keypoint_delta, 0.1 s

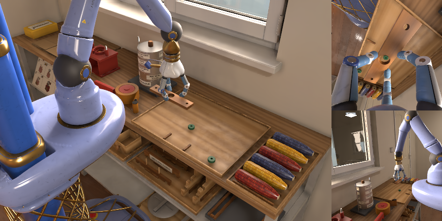R 13 684 1040, 0 100 0, 68 0 73, 51, tips 0 -32 147, 29 19 147, -29 19 147. Base. Camera 1591, -1 59 81, 100 2 0

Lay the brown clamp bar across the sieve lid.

R491465540510500511490501490t500518494i494488497m506489497 B500500500
